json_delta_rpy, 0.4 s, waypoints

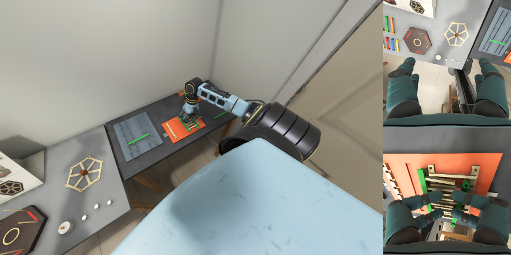R 421 -369 825, -3 21 -98, -24 -95 -19, 11, tips 19 -14 109, 19 14 109, -19 14 109, -19 -14 109. L 533 249 1180, 0 0 -100, 0 -100 0, 112, tips 19 66 131, 19 -66 131, -19 -66 131, -19 66 131. Base. Head -47 57. Camera 102 -52 1432, 38 -40 -84, -73 -69 0

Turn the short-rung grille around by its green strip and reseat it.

{"right": {"position": {"x": 3.8, "y": 33.8, "z": 2.0}, "rotation": {"roll": -10.7, "pitch": -1.8, "yaw": 0.7}, "thumb": {"thumb_x": 0.0, "thumb_y": -0.8, "thumb_z": -0.1}, "index": {"index_x": 0.0, "index_y": 0.4, "index_z": 0.0}, "middle": {"middle_x": 0.0, "middle_y": 0.3, "middle_z": 0.0}, "ring": {"ring_x": 0.0, "ring_y": -0.2, "ring_z": -0.2}}, "left": {"position": {"x": 0.0, "y": 0.9, "z": -0.2}, "rotation": {"roll": -0.1, "pitch": -0.1, "yaw": 0.0}}, "head": {"pan": 0.1, "tilt": 0.0}}
